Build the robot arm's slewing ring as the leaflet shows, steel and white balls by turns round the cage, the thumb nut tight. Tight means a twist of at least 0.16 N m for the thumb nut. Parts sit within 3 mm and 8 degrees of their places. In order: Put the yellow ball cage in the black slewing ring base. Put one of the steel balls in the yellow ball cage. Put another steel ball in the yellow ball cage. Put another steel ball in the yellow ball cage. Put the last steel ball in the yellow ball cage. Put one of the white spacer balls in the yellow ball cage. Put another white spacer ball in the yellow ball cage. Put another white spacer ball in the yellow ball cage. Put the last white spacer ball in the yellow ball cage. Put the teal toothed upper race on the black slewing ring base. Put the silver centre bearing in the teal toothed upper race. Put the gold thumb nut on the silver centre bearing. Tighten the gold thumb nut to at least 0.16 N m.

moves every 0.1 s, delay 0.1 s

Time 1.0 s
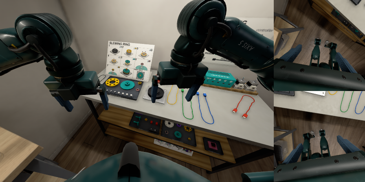C542 R529560304500600500600500505110e599533300 L459565299500600500600500505110e388531286

hold
B504500495
B515499483
B530498466
B544497450
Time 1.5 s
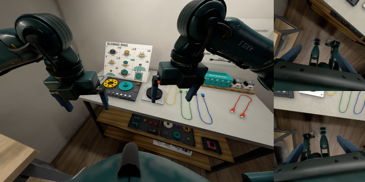C542 R530559306500600501600500504110e598533303 L460565302500600501600500504110e388531287

B554496439
B559495433
B560494432
B556495436
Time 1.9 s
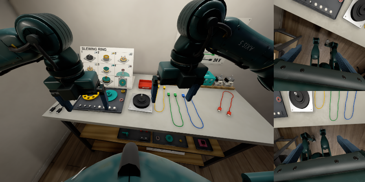C542 R534558308500600500600500501110e601531302 L463563305500600500600500501110e391529289

B548496444
B537497457
B523498473
hold
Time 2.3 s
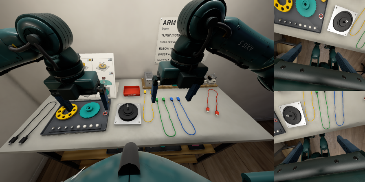C542 R531558306499600500600501505110e600531302 L461563301500600500600500505110e390529285

hold
hold
hold
hold
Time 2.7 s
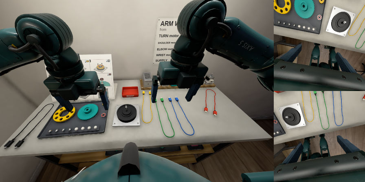C541 R530558305500600500600500506110e600531303 L460563299500600500600500506110e390529286

hold
hold
L497501501500500500460
L494502503500500500460e494496493
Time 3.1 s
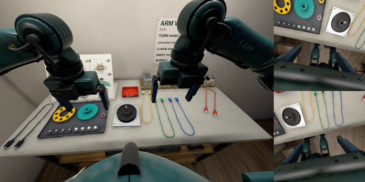C541 R530558305500600500600500506110e600531303 L460563299500600500600500506110e390529285

L488504506500500500460e489494488
L481505508500500500460
L474509511500500500460
L468511514500500500463
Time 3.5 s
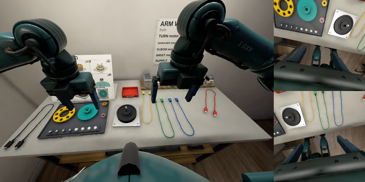C541 R530559305500600500600500506110e600532303 L452567303500600500600500506072e383530279

L462512517
L459513517
L458514517500499500500
L458514518
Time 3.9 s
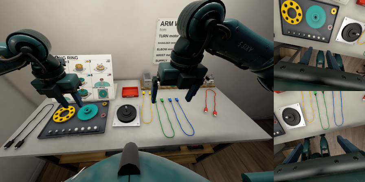C542 R529559304500600500600500506110e599532302 L434572309501600500600499507044e375536267

L459514518
L459514517
L458514517
L458515518
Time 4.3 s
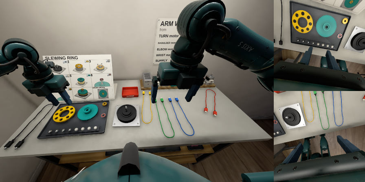C542 R529559304500600500600500506110e599532302 L416579316501600500600499507044e371539258

L459514518
L459514517500499501500
L459517516
L461520516e499501496
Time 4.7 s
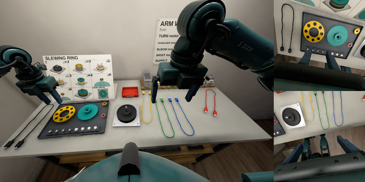C542 R529559304500600500600500506110e599532302 L398585324501600499600499508044e370541255

Re500501500 L466524514
L473526511e500504499
L480526508
L485520506
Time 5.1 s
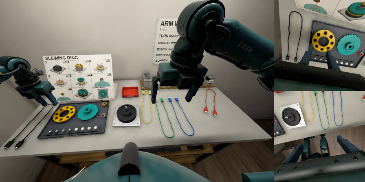C542 R529559304500600500600500506110e599532302 L387594328501600499600500508044e370543255

L491516503
L495508502501499500500
L498503501
L499501500
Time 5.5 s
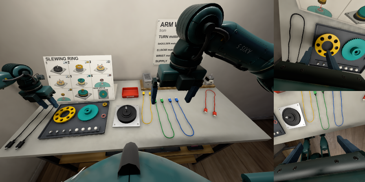C541 R528563304500600500600500505110e598535301 L382604331500600500600500508044e368547257

hold
hold
L500507500500500500496e500507500
L500514500
L500521500
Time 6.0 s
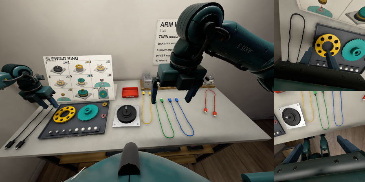C541 R528563304500600500600500505110e598535301 L382605331500600500600500508044e368548257

L499523500
L499522499
L499518499
L500510499
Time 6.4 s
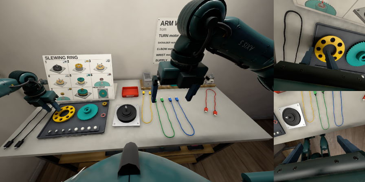C542 R529558304500600500600500506110e599531302 L383611329500600500600500509040e370547256

hold
hold
hold
hold
L500503500
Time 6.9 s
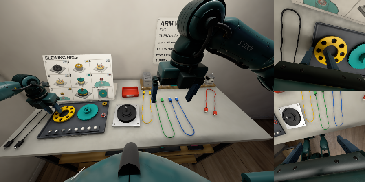C542 R529558304500600500600500506110e599531302 L383613329500600500600500509040e370547256

L500506500
L500508499
L500507499
hold
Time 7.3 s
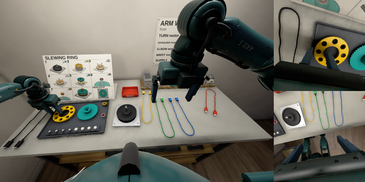C542 R529558304500600500600500506110e599531302 L383615329500600500600500509040e370548256

L500502500
hold
hold
L500500500500500500480
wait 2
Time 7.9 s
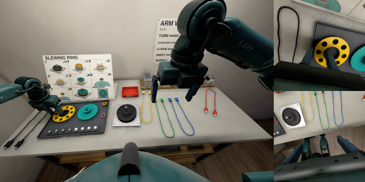C542 R529558304500600500600500506110e599531302 L383616329500600500600500509034e370548256

hold
hold
hold
L500497500
L500493500
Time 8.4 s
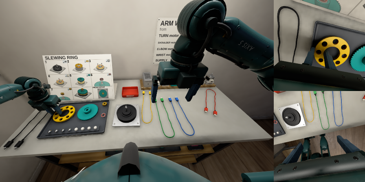C542 R529558304500600500600500506110e599531302 L383616329500600500600500509030e370548256

L500490500
L500489500
L500489500
L501491500
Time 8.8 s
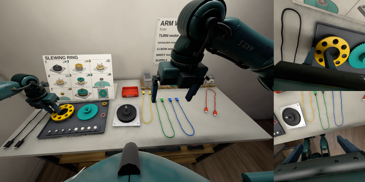C542 R529558304500600500600500506110e599531302 L382612329500600500600500509030e370547255

L501495500
hold
hold
L503498500
L507495500
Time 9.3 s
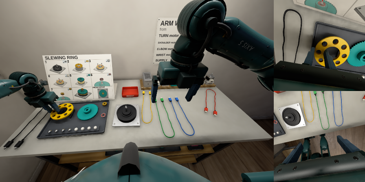C542 R529558304500600500600500506110e599531302 L383610329500600500600500509030e370547255

L513490500500501500500
L519487500
L526484501500501500500
L532481501500502500500
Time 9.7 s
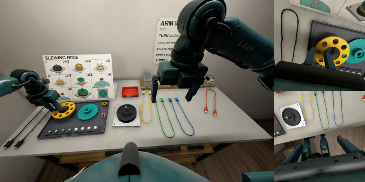C542 R529558304500600500600500506110e599531302 L388606329500600500600500508030e370546256

L538480501
L542481501500502500500
L546484501e509496520
L549487501499502500500
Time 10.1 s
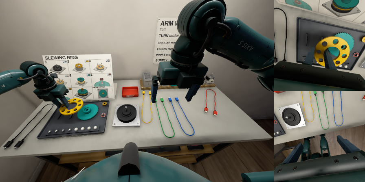C542 R529558304500600500600500506110e599531302 L403598329500600501600500506030e372545261

L549492500
L550496499500502499500
L550497499500502499500
L551497500500502500500
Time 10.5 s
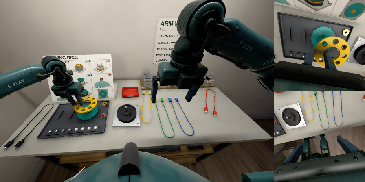C542 R529559304500600500600500506110e599532302 L425594329500600500600500503030e378545271

L551498501500502500500
L550499501e526499528
L549500501500502499500
L549502500
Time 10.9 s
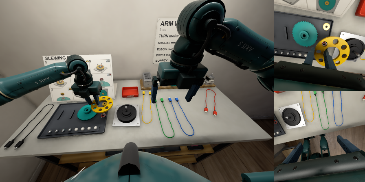C542 R529559304500600500600500506110e599531302 L449593330499600500600501500030e391546287

L546504499500502500500
L542503499
L535502499500501499500
L527502500500501499500
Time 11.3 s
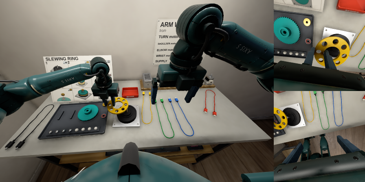C541 R528563304500600500600500505110e598535301 L466599330499600500600501497030e400551296

L518502500
L511501500
hold
hold
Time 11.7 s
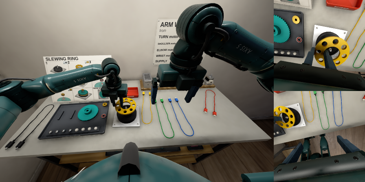C541 R528563304500600500600500505110e598535301 L474600330500600500600500496030e406552299

hold
hold
L500504501
L499509502
L499513502
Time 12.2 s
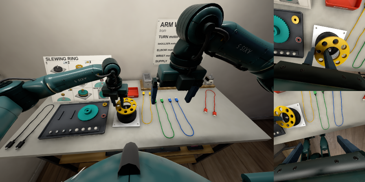C541 R528563304500600500600500505110e598535301 L474600330500600500600500496030e407552300

L499516502
L499519501
L500519500
L500515500
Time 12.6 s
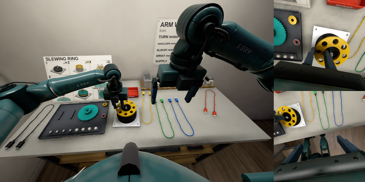C541 R528563304500600500600500505110e598535301 L474607331500600500600500496030e407556299

L500511500
L500506500
hold
hold
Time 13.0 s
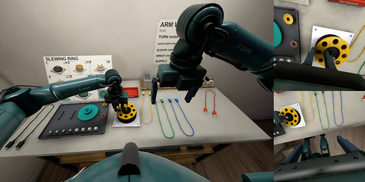C541 R528563304500600500600500505110e598535301 L474612331500600500600500496030e407558298

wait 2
L500500500
L500501500501500500500
L500502500
L500502500
L501503500
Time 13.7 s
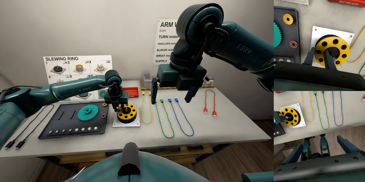C541 R528563304500600500600500505110e598535301 L474613331500600501600500496030e406558298

hold
L500502499
hold
hold
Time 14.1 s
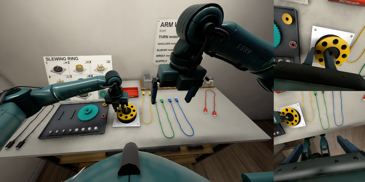C542 R527561307500600500600500505110e597533304 L473611334500600500600500496030e406556301

hold
L500500500500500500514
L500500500500500500505
hold
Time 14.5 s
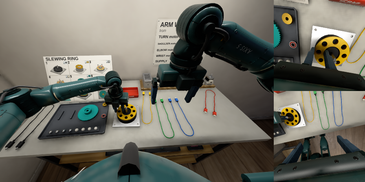C541 R528563304500600500600500505110e598535301 L474614331500600501600500496035e406559298

hold
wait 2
L500500500500500500488
L500499500
L499497501
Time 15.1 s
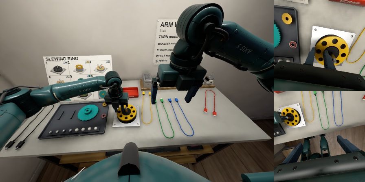C541 R528563304500600500600500505110e598535301 L474614331500600501600500496023e406559298

L498494501
L496493501
L494493500
L491493500
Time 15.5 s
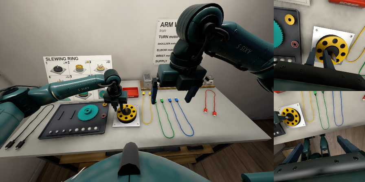C541 R528563304500600500600500505110e598535301 L472611331500600501600500496023e405557298

L489492500
L487492500
L485493500
L483493500500494500500
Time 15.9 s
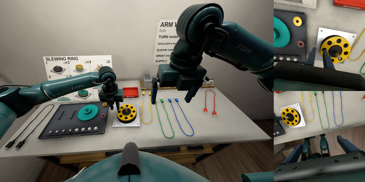C541 R528563304500600500600500505110e598535301 L468608331500600501600500496023e402556296

L481493499500488500500
L480493498500484500500
L480494496500483500500
L480497494499482500500
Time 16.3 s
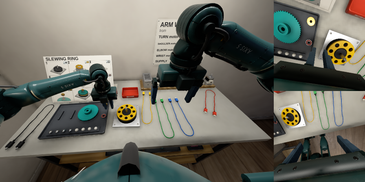C541 R528563304500600500600500505110e598535301 L460605331500600501599500514023e396554293

L480499492499481500500
L480500491500481501500
L481500491500482501500
L482500490500482500500
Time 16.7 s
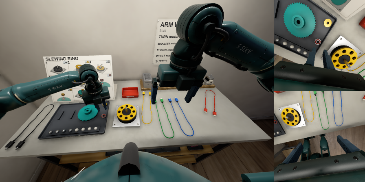C541 R528563304500600500600500505110e598535301 L451605327499600500591500541023e389554287

L483501489500482500500
L482502489500481500500
L481501489500482500500
L481501489500482500500
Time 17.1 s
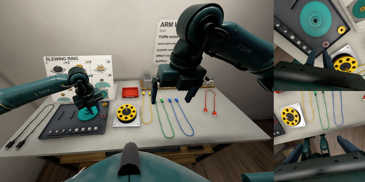C541 R528563304500600500600500505110e598535301 L444605323499600501577500564023e383554281

L481501490500482500500
L481501490500482500500
L481501489499482500500
L481502489499482500500
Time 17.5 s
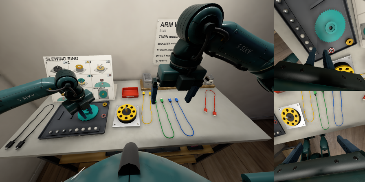C541 R528563304500600500600500505110e598535301 L435605318499600501557500582023e377554273

L482501489500482500500
L482501489500481500500
L482501489500481500500
L482502489500482500500
